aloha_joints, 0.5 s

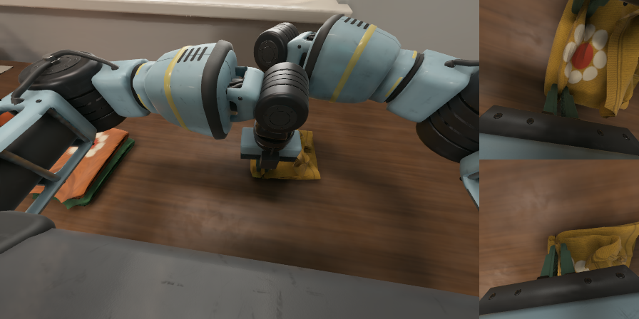R joints 130 9 -93 72 97 -90 59, 580 -15 765, -7 -1 -100, 6 -100 0, 7. L joints 126 11 -87 105 85 -94 98, 448 -20 767, 7 1 -100, 6 -100 -1, 8. Torso joints 230. Base. Head 8 57. Camera 237 10 1115, 54 8 -84, 14 -99 0
[2.197, 0.191, -1.519, 1.836, 1.491, -1.639, 1.704, 0.08, 2.274, 0.155, -1.628, 1.256, 1.690, -1.576, 1.035, 0.07, 0.230, 0.000, 0.000, 0.000, 0.138, 0.993]

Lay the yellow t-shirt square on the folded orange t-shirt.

[2.240, 0.146, -1.476, 1.794, 1.533, -1.679, 1.707, 0.07, 2.311, 0.182, -1.596, 1.265, 1.717, -1.633, 1.022, 0.04, 0.231, 0.000, 0.000, 0.000, 0.135, 0.993]
